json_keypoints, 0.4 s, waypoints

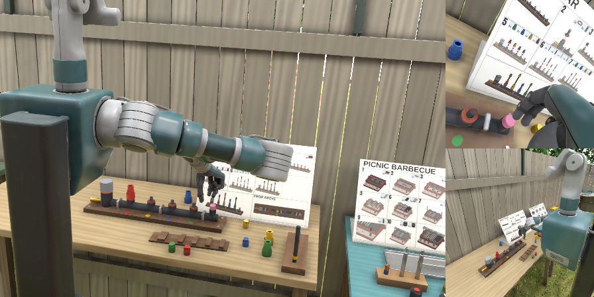R 489 -230 128, 0 0 -100, 95 -33 0, 43, tips 15 18 124, 24 76 125, 6 75 125, -10 40 66, -21 39 60. Base. Camera -869 -568 745, 93 20 -30, 22 -97 5
{"arm": {"points": [489.2, -230.4, 248.5, 459.3, -219.9, 128.6, 518.5, -240.3, 128.4], "thumb": [15.3, 18.0, 124.0], "index": [24.0, 75.6, 125.0], "middle": [6.4, 75.4, 125.3], "ring": [-10.1, 40.4, 66.0], "little": [-20.8, 39.5, 59.7]}, "base": [0.0, 0.0, 0.000]}

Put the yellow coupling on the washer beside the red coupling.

{"arm": {"points": [466.8, -395.2, 235.7, 435.8, -388.8, 115.8, 497.5, -400.2, 115.6], "thumb": [15.4, 17.8, 124.0], "index": [24.0, 75.7, 125.0], "middle": [6.3, 75.5, 125.3], "ring": [-10.1, 40.4, 65.6], "little": [-20.6, 39.5, 59.8]}, "base": [0.0, 0.1, 0.000]}
